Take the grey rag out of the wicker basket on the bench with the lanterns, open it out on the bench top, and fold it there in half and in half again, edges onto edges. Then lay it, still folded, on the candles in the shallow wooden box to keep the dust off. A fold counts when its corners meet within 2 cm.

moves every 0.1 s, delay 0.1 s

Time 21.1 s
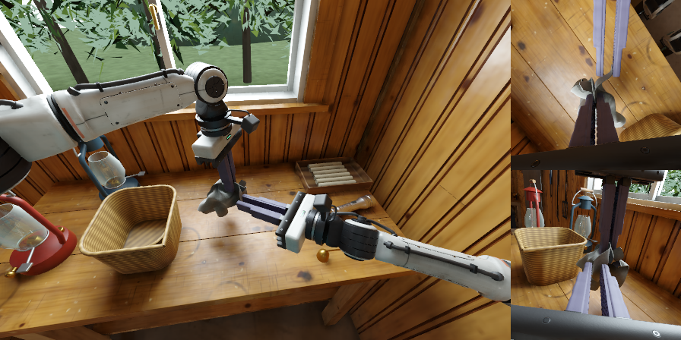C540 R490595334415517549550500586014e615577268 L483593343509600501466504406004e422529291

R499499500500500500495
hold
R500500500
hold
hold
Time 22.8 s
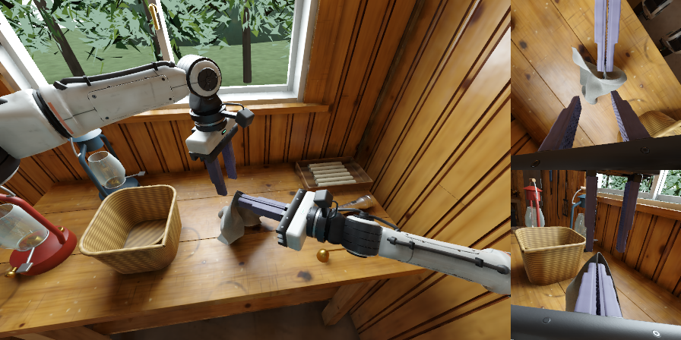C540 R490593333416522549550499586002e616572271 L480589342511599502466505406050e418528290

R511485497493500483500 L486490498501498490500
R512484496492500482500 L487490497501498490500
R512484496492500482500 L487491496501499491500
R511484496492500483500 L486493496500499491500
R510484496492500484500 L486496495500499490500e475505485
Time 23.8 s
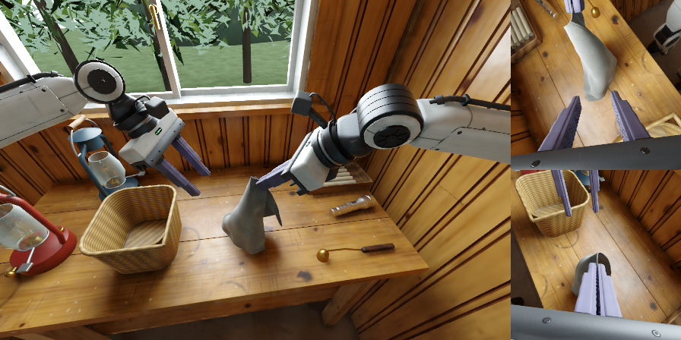C540 R503576330447578533548495587002e611533290 L465584337545589506476519405050e389536275

R510485496492500486500 L486505491500498491500
R510485496492501486500 L486504491500498491500
R509486497492501486500 L486504491500499492500
R505491498494500491500 L491503495500499495500
R502497500
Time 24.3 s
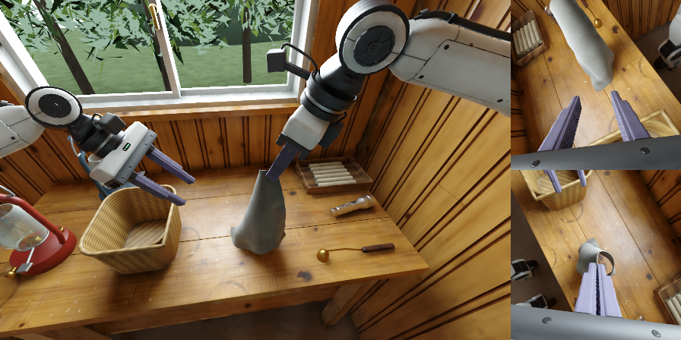C540 R508567327471594519548497588002e599523297 L457586332560580508483523404050e378542263

L501500500
hold
hold
hold
hold
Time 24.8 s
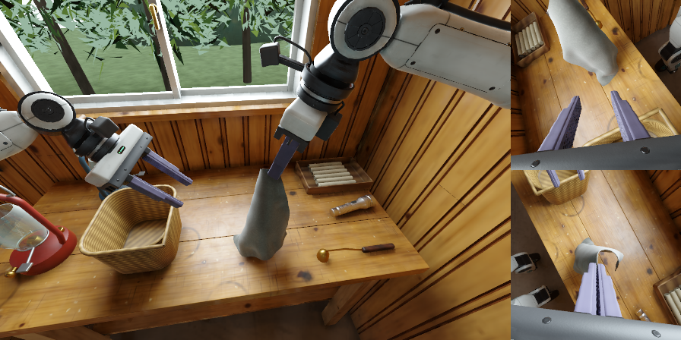C540 R509567327473595517547498588002e597522297 L457587332561579509484523404050e377543262

hold
hold
hold
hold
hold
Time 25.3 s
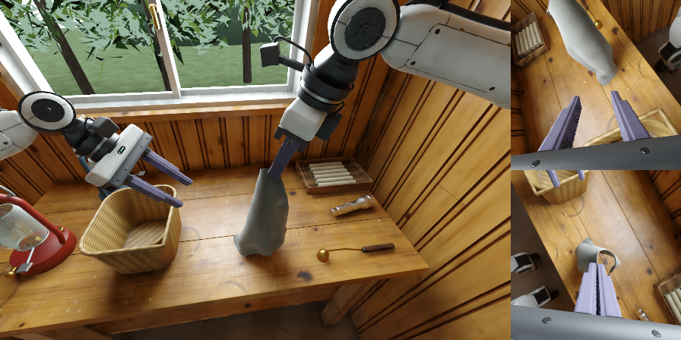C540 R509567327473595517547498588002e597522297 L457587332561579509484523404050e377543262

hold
hold
hold
hold
hold
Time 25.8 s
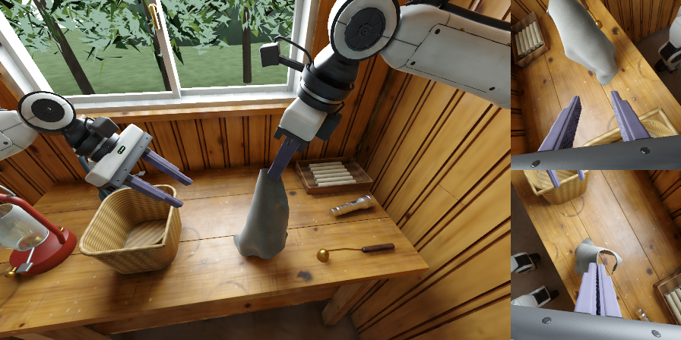C540 R509567327473595517547498588002e597522297 L457587332561579509484523404050e377543262

hold
hold
hold
hold
hold
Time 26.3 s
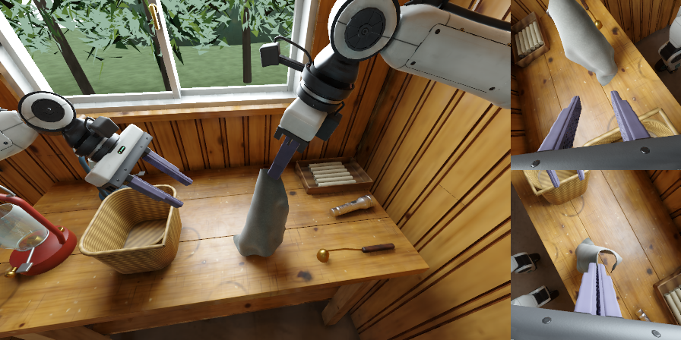C540 R509567327473595517547498588002e597522297 L457587332561579509484523404050e377543262

hold
hold
hold
hold
hold
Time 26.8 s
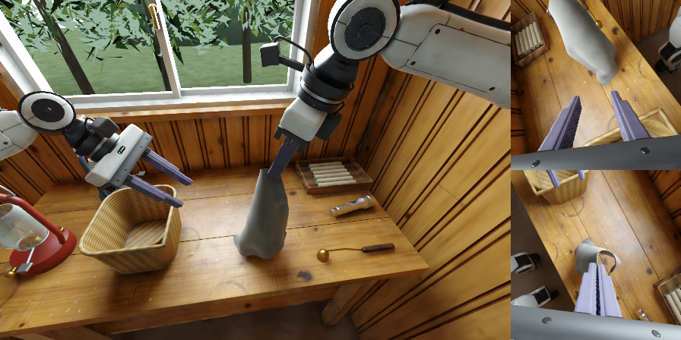C540 R509567327473595517547498588002e597522297 L457587332561579509484523404050e377543262

hold
hold
hold
hold
hold
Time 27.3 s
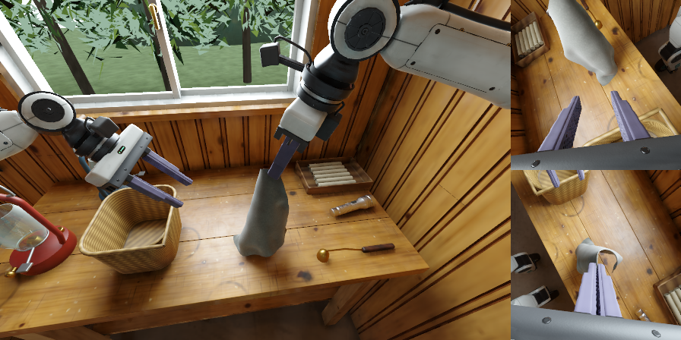C540 R509567327473595517547498588002e597522297 L457587332561579509484523404050e377543262

hold
hold
hold
hold
hold
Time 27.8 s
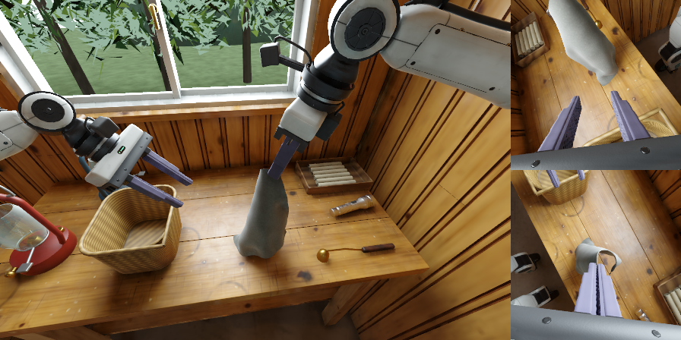C540 R509567327473595517547498588002e597522297 L457587332561579509484523404050e377543262

hold
R501497500498508501500 L502501498500499498500
R502493501497515502500 L503502496499498497500
R502492501496517503500 L503502496499497497500
R502493501496518503500 L504501497499497497500
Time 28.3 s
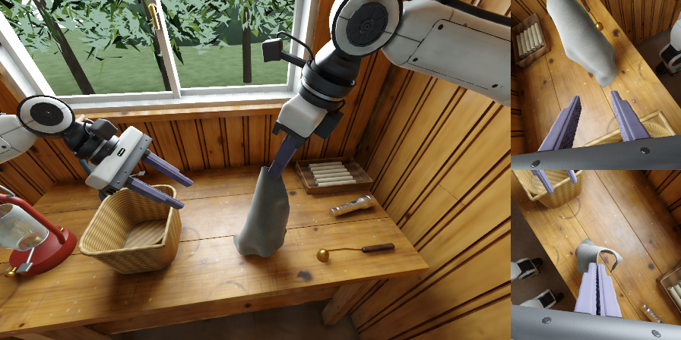C540 R509565328474595518557501582002e597521297 L457587331562578509486523404050e376544261

R502493502496518503500 L504502497499497496500
R502493501496518503500e502493497 L504502496499497496500
R502492501496518503500 L504502496499496497500
R502492501496517503500 L504502496499496497500
R502493501496517503500 L504503496499497497500
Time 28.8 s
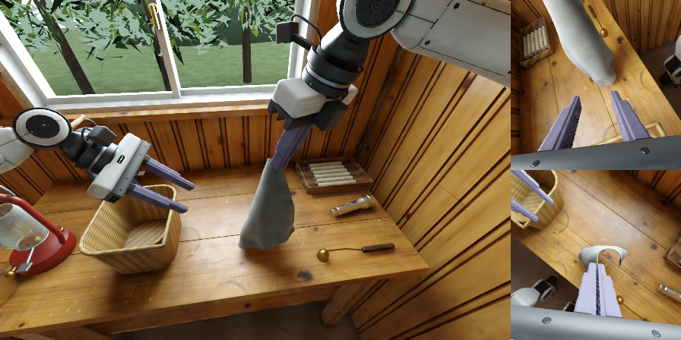C540 R510561328474595519581511557002e598518296 L459588329566574512494522403050e374545258

R502494502496518503500 L503502497499497497500
R502495502496518503500 L503501496499497497500
R501496501496517504500 L504501496499497497500
R501497501496517504500 L504502496499498497500
R502497501496518504500e502495497 L504502497500498497500
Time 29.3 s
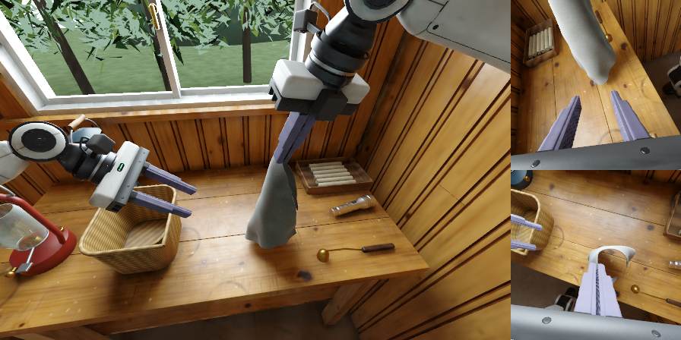C540 R511558329475595520595520526002e598516296 L461589327570570515501520402050e373547255

R502497501496518504500 L503502497500498497500
R502498501496517504500 L503502496499498497500
R502498501496517504500 L503502497499497498500
R502498501496517505500 L504502497499497498500
R502498501496517504500 L504502496499498497500
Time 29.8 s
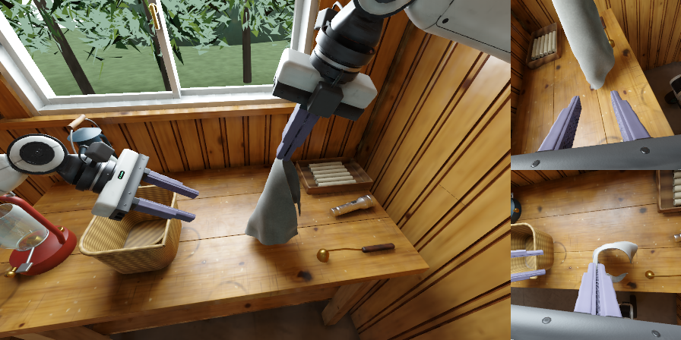C540 R512556330474594522596528491002e599515294 L463590325572567517506519402050e371548252

R502498501496517504500e502495497 L503502497499498497500
R502498502496518504500 L503502497499498498500
R502498501496518504500 L504502496499498498500
R502498501496517504500 L504502496499497497500
R502498501496517504500 L503502497499497497500
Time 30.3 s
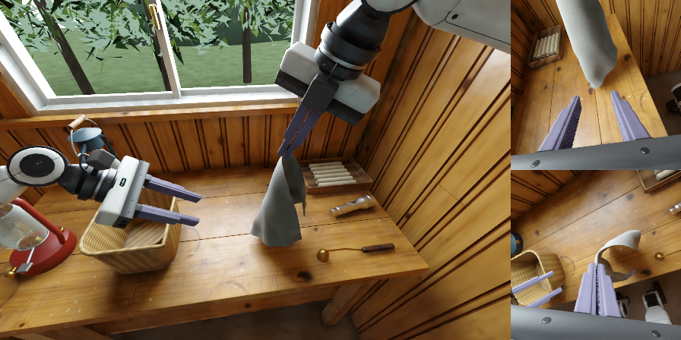C540 R513556330474594523584534458002e600513293 L465592323575564519511516402050e370549250

R501498501496517504500 L503502497499498498500
R501499501496517504500 L504501497499498498500
R501500502496516504500 L504502497499498497500
R501500501496516504500 L503502497500498497500
R501500501496516504500e501495497 L503502497499498497500
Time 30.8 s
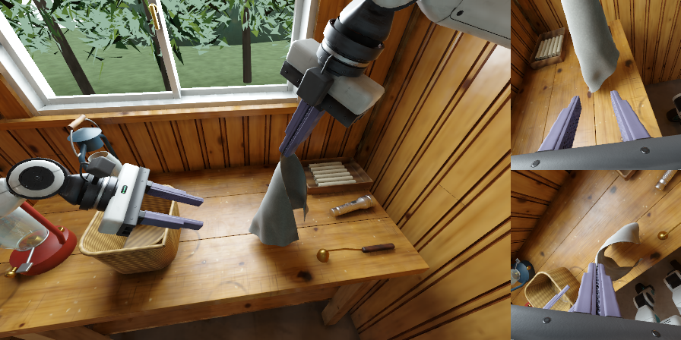C540 R514555331474594524563535431002e600513293 L467593321577560522517514402050e370550247

R501500501496516504500 L503502498499498497500
R501499501495516504500 L504502498499499497500
R501500500495515504500 L504502497499499497500
R501501500496515503500 L503502497499498498500
R502500500496516503500 L503501497499498498500
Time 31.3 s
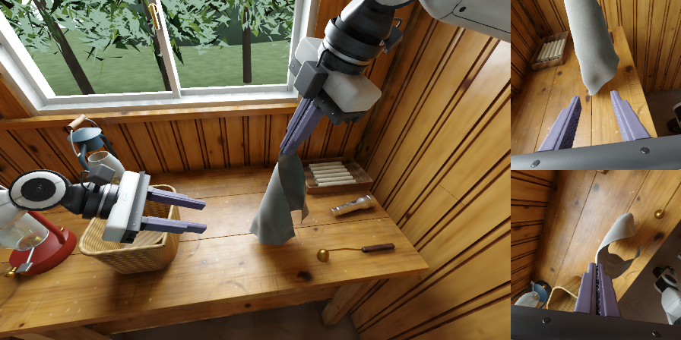C540 R515555331474594524536532413002e601511292 L469594320580556523520511403050e369552245

R501500500496516504500 L503502498499498497500
R501500501496515504500 L503502498499498497500
R501500501496515503500 L504502497499498497500
R501500501496516504500 L504502497499498497500
R501500501496516504500e500496498 L503502498499498497500
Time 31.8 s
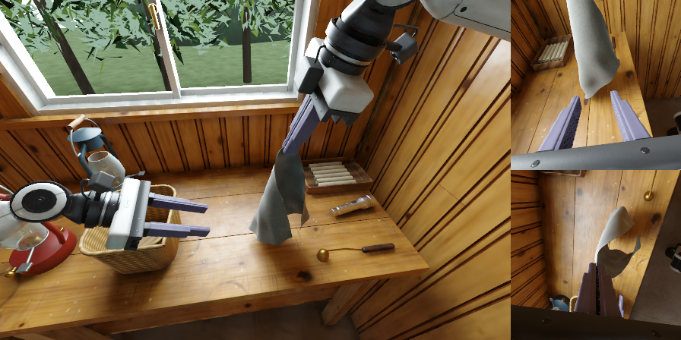C540 R515555332476594524506527404002e601511292 L471595318581553525525508403050e368553244

R501500501496514503500 L503502498
R500499500497509502500 L502501498500499499500
R500500500
hold
hold
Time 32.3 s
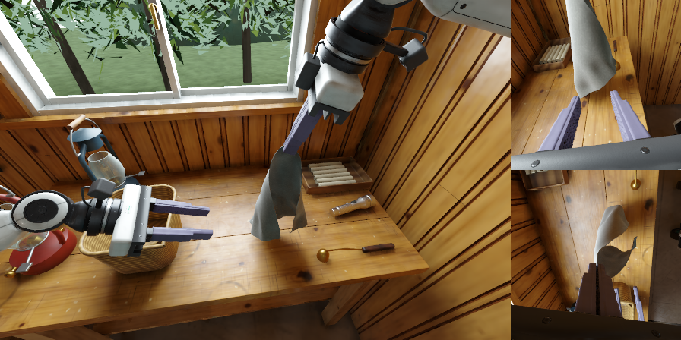C540 R516555332476594524485521403002e601510291 L472595317582550527527506404050e368554242

hold
hold
hold
hold
hold
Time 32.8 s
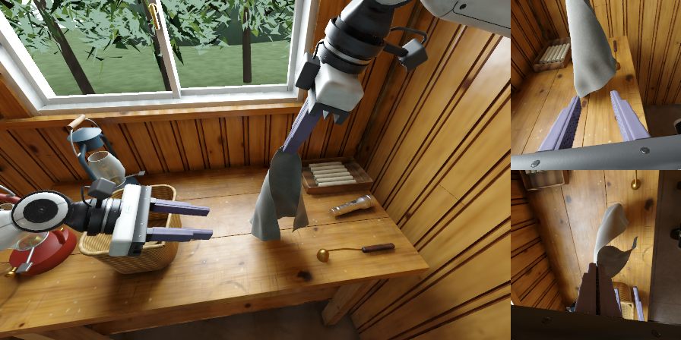C540 R516555332476594524485521403002e601510291 L472595317582550527527506404050e368554242

hold
hold
hold
hold
hold
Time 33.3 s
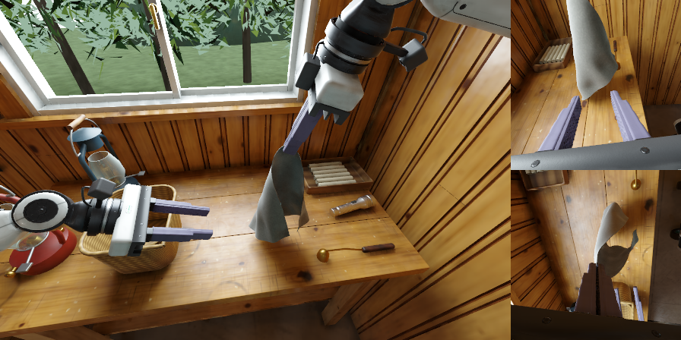C540 R516555332476594524485521403002e601510291 L472595317582550527527506404050e368554242

hold
hold
hold
hold
hold
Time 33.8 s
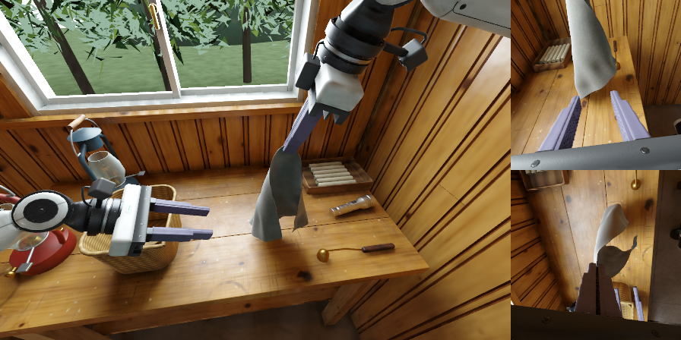C540 R516555332476594524485521403002e601510291 L472595317582550527527506404050e368554242

hold
hold
hold
hold
hold
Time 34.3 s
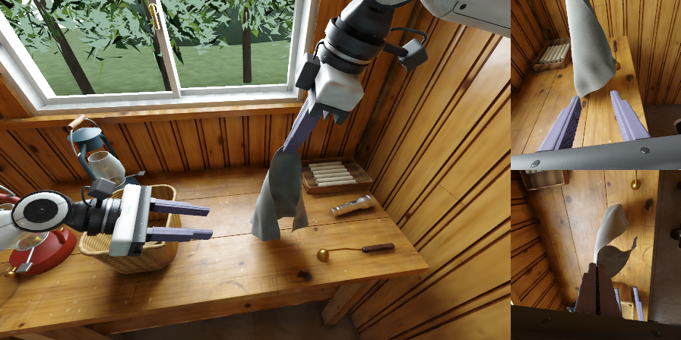C540 R516555332476594524485521403002e601510291 L472595317582550527527506404050e368554242

hold
hold
hold
hold
hold
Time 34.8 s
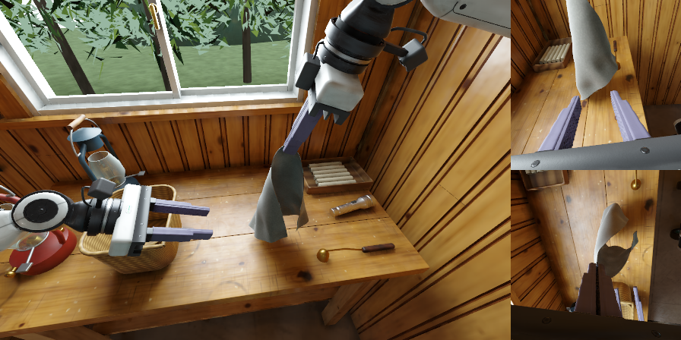C540 R516555332476594524485521403002e601510291 L472595317582550527527506404050e368554242

hold
hold
hold
hold
hold
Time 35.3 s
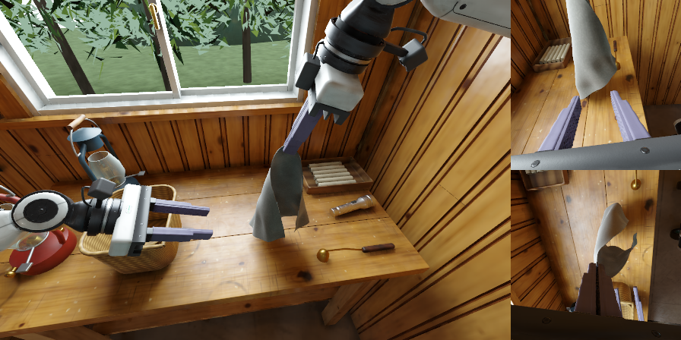C540 R516555332476594524485521403002e601510291 L472595317582550527527506404050e368554242

hold
hold
hold
hold
R500500500498508502500
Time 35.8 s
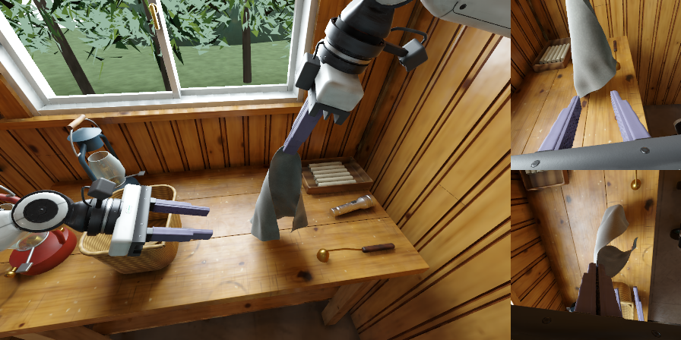C540 R516555332476594524485521403002e601510291 L472595317582550527527506404050e368554242

R500500501496515503500
R500500501495517503500
R501500501495518503500
R501500501495518503500
R500500500495517504500e499495498
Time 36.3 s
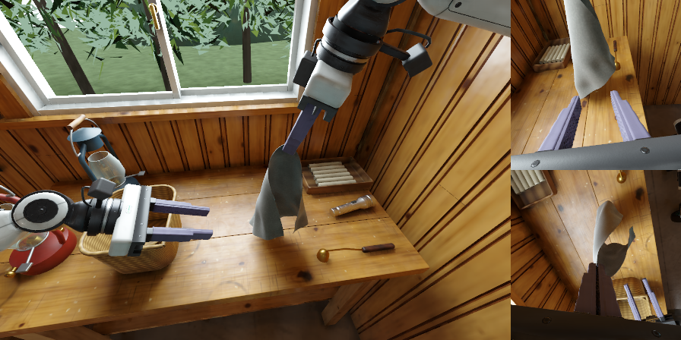C540 R516555332478595523460513409002e600509291 L472595317582550527527506404050e368554242

R500500500496517504500
R501499501496518503500
R500500501495517503500
R500500501495517503500
R501500501495517504500
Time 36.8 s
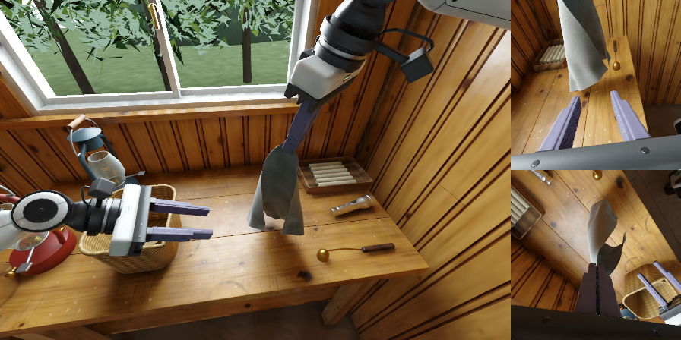C540 R516555333479595522432502427002e599507291 L472595317582550527527506404050e368554242

R501500501495517504500
R500500501495518503500
R500500501495518503500
R500499501496517503500e499495498
R501500501497516503500
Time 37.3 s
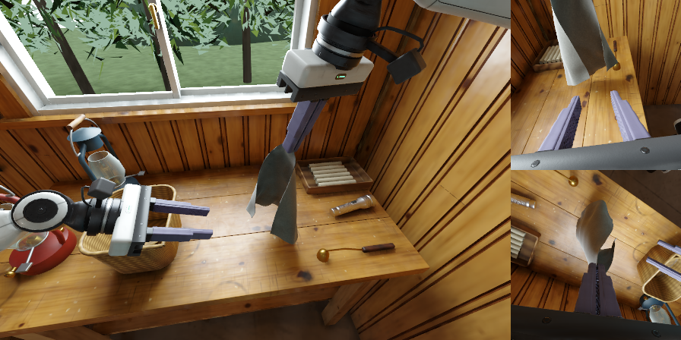C540 R516555333480596520412491454002e598506291 L472595317582550527527506404050e368554242

R500500500497516503500
R500500500497516503500
R500500501497516503500
R500500501497516503500
R500500501497516503500
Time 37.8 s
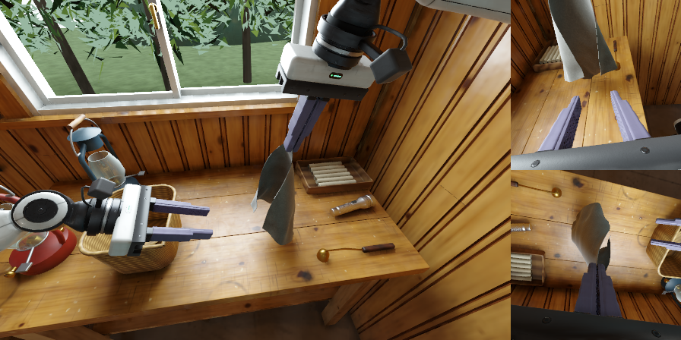C540 R517555334481596521403484485002e597505291 L472595317582550527527506404050e368554242

R500500501497516503500e499494498
R500500500497516503500
R500500500497516503500
R500500501497516503500
R500499501497516503500
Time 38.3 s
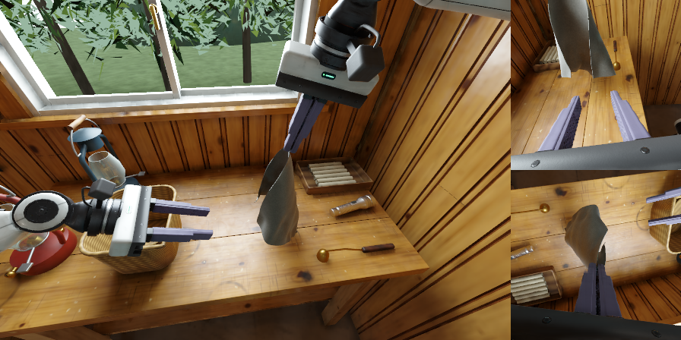C540 R517555334482596521404478517002e597503290 L472596317582550527527506404050e368554242

R501500501497516502500
R501500501497516502500
R500500501497516503500
R500500501497515503500
R500500500498509502500
